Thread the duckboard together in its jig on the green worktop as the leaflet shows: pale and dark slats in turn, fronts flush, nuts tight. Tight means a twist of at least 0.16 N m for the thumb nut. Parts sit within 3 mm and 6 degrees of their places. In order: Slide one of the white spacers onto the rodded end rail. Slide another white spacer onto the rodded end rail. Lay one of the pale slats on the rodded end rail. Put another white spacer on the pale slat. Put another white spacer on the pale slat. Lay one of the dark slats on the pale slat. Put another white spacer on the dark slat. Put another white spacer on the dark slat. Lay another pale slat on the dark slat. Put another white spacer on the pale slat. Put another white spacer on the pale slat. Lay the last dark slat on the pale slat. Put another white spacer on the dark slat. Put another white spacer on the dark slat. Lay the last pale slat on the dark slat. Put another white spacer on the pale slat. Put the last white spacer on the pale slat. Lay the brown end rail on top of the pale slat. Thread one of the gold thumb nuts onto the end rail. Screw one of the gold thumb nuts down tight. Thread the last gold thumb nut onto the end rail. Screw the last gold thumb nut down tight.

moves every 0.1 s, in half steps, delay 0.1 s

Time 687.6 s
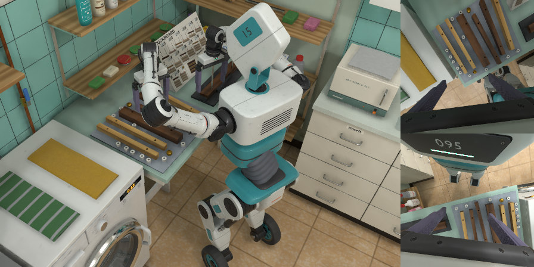C545 R524790620499600499419499441128e573751668 L458790582498600501581501558128e472734509

hold
R500496500 L500494500
R500482500e500482500 L500482500e500482500
R500466500e500464500 L500466500e500464500
R500454500e500456500 L500454500e500456500
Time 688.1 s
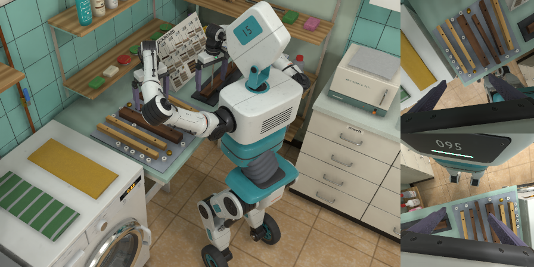C545 R524787620499600499419499441128e573750668 L458787582498600501581501558128e472732509

R500448500e501454497 L500448500e503454501
R500452500e501454497 L500452500e503456501
R500460500e500460500 L500460500e500460500
R500462500e500462500 L500462500e498462501
